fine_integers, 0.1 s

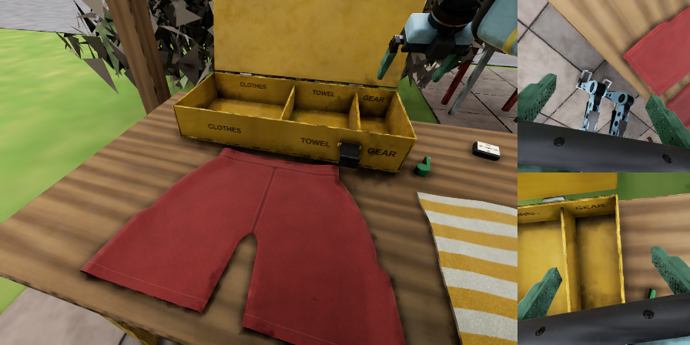R 777 -341 183, 43 -6 -90, -14 -99 0, 110. L 367 373 208, 8 -22 -97, 29 -93 23, 110. Base. Head 0 42. Camera 242 0 364, 74 0 -67, 0 -100 0
77722,-34142,18280,30225,-2082,6979,11000,36743,37328,20794,28788,4356,759,11000,0,0,0,5,7342

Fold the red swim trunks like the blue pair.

77737,-34147,18240,30222,-2084,6972,11000,36587,38201,19147,27910,4973,637,11000,-15,-9,-2,8,7347
